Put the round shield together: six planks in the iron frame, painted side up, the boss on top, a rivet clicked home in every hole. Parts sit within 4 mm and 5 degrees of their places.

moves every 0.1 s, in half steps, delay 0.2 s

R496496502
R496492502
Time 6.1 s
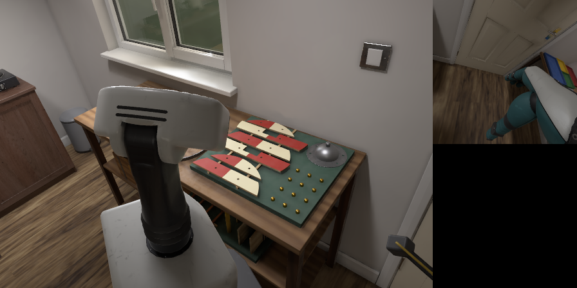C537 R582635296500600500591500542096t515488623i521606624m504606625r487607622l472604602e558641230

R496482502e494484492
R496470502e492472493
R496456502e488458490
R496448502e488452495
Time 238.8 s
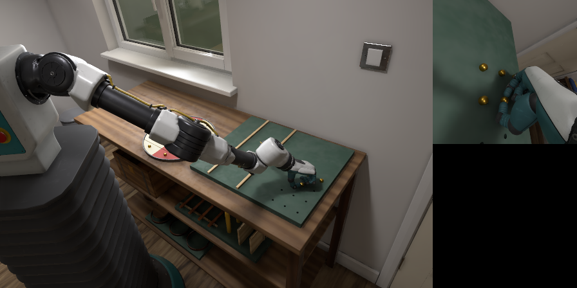C537 R558697435512598482594495534003t517532606i518558607m507543573r490540565l478539559e470607400

Rm500500497r500500497
Rm500500497r500500497l500500498
Rt500506497m500500497r500500497l500500498
Rm500500497l500500498
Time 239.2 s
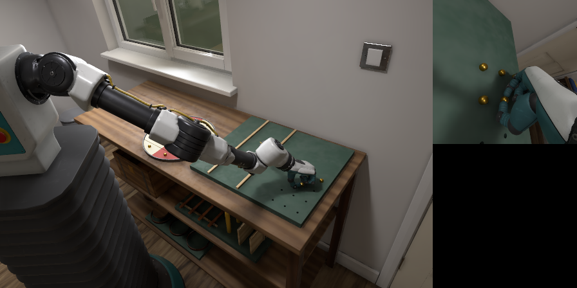C537 R558697435512598482594495534002t518533606i518557608m507543569r491540561l479540555e470607400

Rm500500497r500501497l500501498
hold
R497488499m500501498r499501498l500501498
R497480499
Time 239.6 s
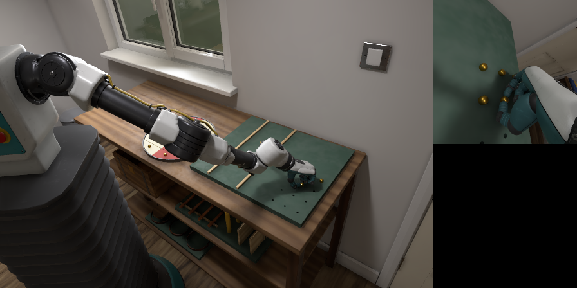C537 R558697435512598482594495534002t518533606i518557608m507543565r491541558l479541553e470607400

R497470499
R495462503m500501499r500502499
R486458516500496500500
R475458534500492500500
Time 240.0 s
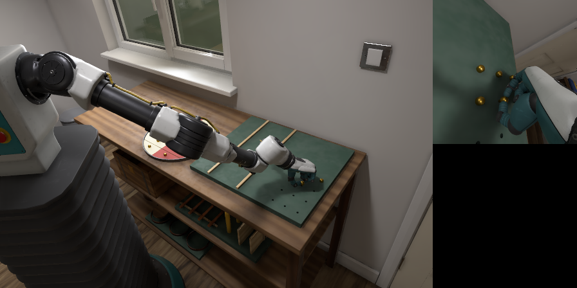C537 R558694435512598482594494534003t518533607i518557608m507544563r490541556l478541551e471604398

R459464556500486500500
R447470576500484500500
R437478590498480501500
R430482598498476501500
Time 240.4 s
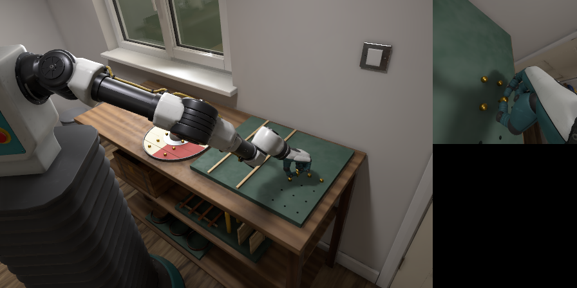C537 R555688441513598483592494538003t518533607i518557608m507545563r490543556l478541551e476593397

R425488601500474500500
R425492601501474502500
R423494598501474502500
R423496598500474500500
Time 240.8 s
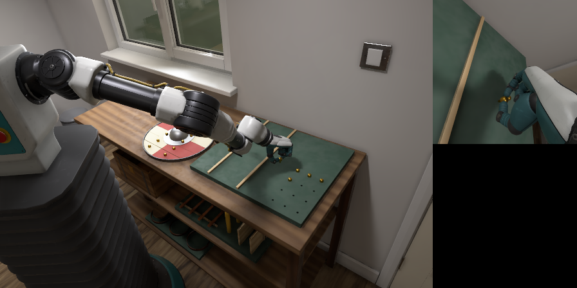C537 R541686461516598485584494553003t518533607i518557608m507545563r490543556l478541551e478590400

R420496597500474500500
R418496598500476500500
R419496595500476500500
R418496596500474500500
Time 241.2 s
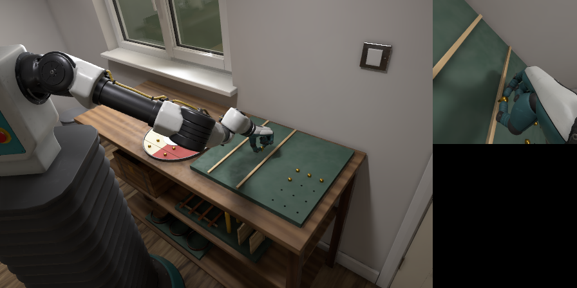C537 R528685478518598488575495566003t518533607i518557608m507545563r490543556l478541551e474601401

R416498593500474500500
R413496592502474499500
R414498589502474499500
R413496587500474500500
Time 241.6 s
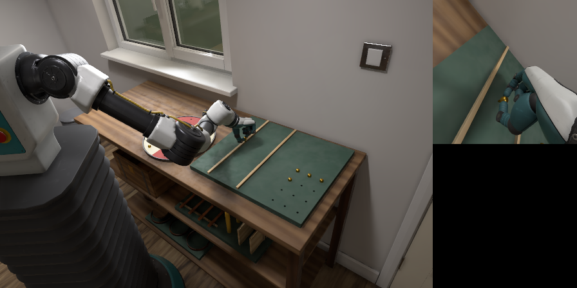C537 R511685498519598491562495578003t518533607i518557608m507545563r490543556l478541551e465616407

R410498586500474500500
R407496586500474500500
R406498584500474500500
R407496581500474500500
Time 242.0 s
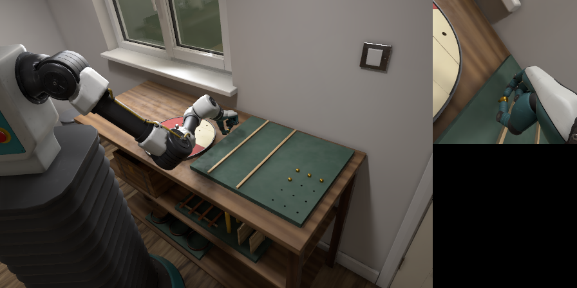C537 R496685513521598494549495587003t518533607i518557608m507545563r490543556l478541551e453628418

R406498579500474500500
R404498579501476502500
R401498578501476502500
R402498575502474499500
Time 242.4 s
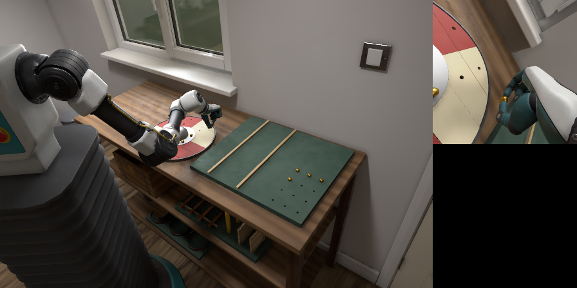C537 R476685531522598498531495595003t518533607i518557608m507545563r490543556l478541551e440636430

R401500573502474499500
R402506571500476500500
R405512564500478500500
R413518558500478500500
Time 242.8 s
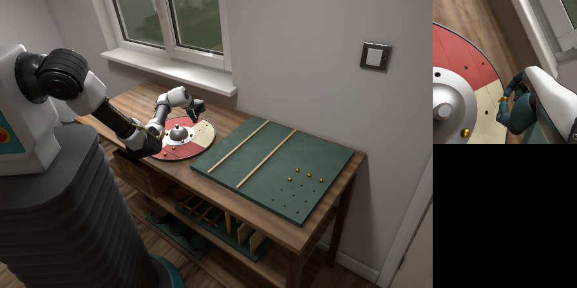C537 R457686546521598502515495599003t518533607i518557608m507545563r490543556l478541551e426638443

R430522544503482501500
R451522531503488501500
R474514514500494500500
R488504504500498500500
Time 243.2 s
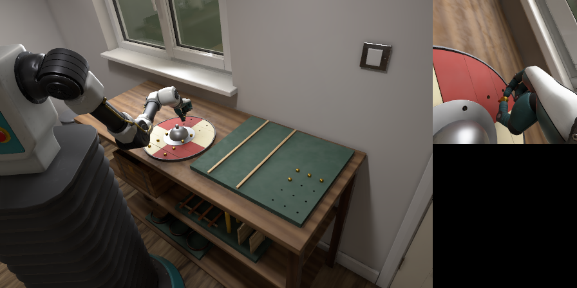C537 R442690557521598505502495600003t518533607i518557608m507545563r490543556l478541551e414637453

hold
hold
hold
R497496499
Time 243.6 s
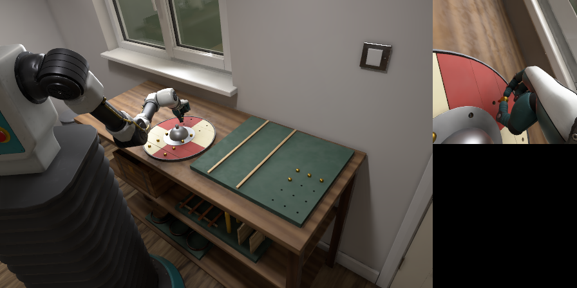C537 R440692558521598505500495600003t518533607i518557608m507545563r490543556l478541551e412636455

R497498499
R499504498499500498500
R501512497500500496500
R501516497
R499514498
R499512498
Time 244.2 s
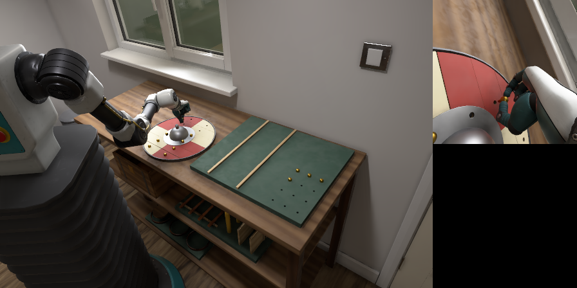C537 R440693558522597505500495600003t518533607i518557608m507545563r490543556l478541551e412636455

R497510499
R498512496
R498512496
R498514496
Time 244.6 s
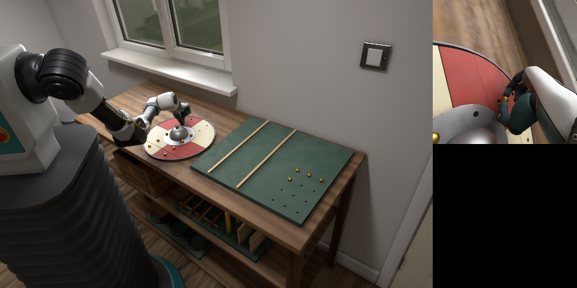C537 R440697558523597505500495600003t518533607i518557608m507545563r490543556l478541551e411636456

R497512499
R499510498
hold
R500498500
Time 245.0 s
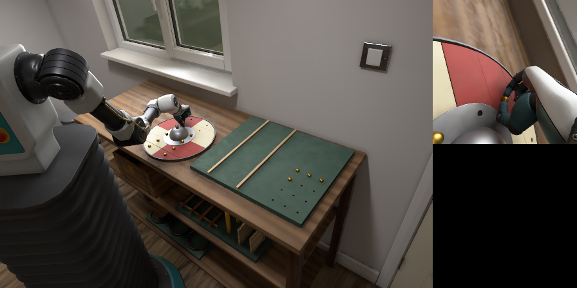C537 R440699558523597505500495600003t518533606i518557607m507545563r490543556l478541551e411636456

R500490500
hold
R499490498
R497490499
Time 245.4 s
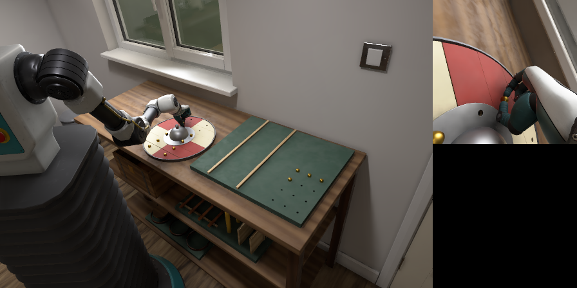C537 R440699558522597505500495600003t518533606i518558608m507545563r490543556l478541551e411636456

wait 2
Rt500503498i501497498
Rt500500499i500500501
R500490500t500498500i500502500
R499484498t500496501i499504500
